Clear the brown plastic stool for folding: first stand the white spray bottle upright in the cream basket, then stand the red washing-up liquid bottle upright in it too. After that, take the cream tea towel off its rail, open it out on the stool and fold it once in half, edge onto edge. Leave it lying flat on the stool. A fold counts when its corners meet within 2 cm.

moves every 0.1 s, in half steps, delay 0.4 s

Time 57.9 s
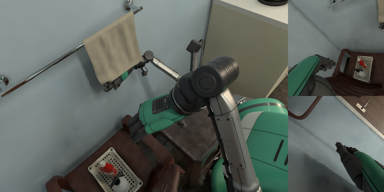C554 R431671409401500511489498401029t556604574i526641600m505653602r483645597l460623585e547705396 L494608303504600499600496497096t515512623i521394624m504394625r487393622l472396602e544619249

hold
hold
hold
hold
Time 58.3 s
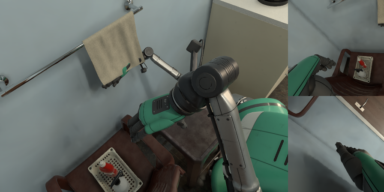C554 R431665409401499511489498401029t556604574i526641600m505653602r483645597l460623585e546703397 L494608303504600499600496497096t515512623i521394624m504394625r487393622l472396602e544619249

hold
hold
hold
hold
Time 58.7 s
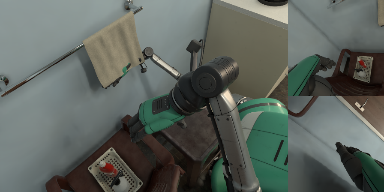C554 R431665409401499511489498401029t556604574i526641600m505653602r483645597l460623585e546703397 L494608303504600499600496497096t515512623i521394624m504394625r487393622l472396602e544619249

hold
R504490498
R505480497500502500500
R509464495
R512454492500504500500
R518444484500504500500e509484515
R523444477
